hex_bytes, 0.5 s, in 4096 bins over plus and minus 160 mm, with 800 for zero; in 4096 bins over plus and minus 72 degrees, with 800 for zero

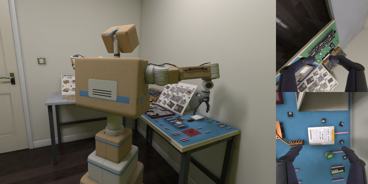R 519 330 968, 1 98 18, 95 -7 31, 111, tips 0 -64 146, 0 63 147. L -224 187 1347, 41 76 50, 3 -56 83, 32, tips 0 25 130, 0 -24 130. Base. Camera 400, 1 19 98, 100 -4 0

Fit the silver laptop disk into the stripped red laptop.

7FA8098098008008002088008008008008008007F2801805800800800BEB8008008008008008006E271789E
